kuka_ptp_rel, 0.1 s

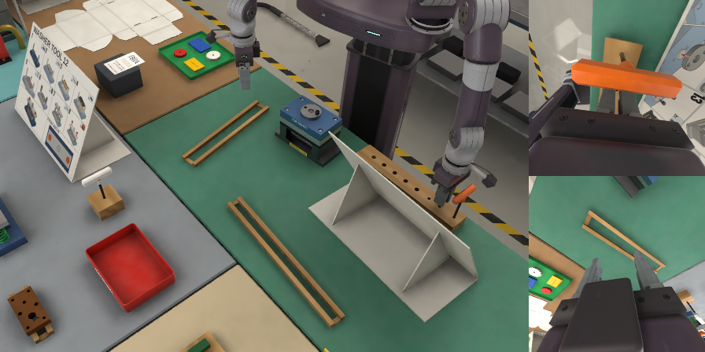R joints 3 15 49 94 1 22 -134, 396 -203 1032, 0 0 -100, 76 65 0, 60. L joints 37 52 31 79 0 18 -143, 387 436 913, 1 0 -100, 96 -27 0, 12. Torso joints 877. Base. Camera 1384 559 1974, -55 -39 -74, -57 82 0

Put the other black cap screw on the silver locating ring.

L: PTP_REL {A1 -1.31, A2 -3.44, A3 0.75, A4 3.06, A5 -0.03, A6 -0.36, A7 1.35}
L: GRIP(0.0)
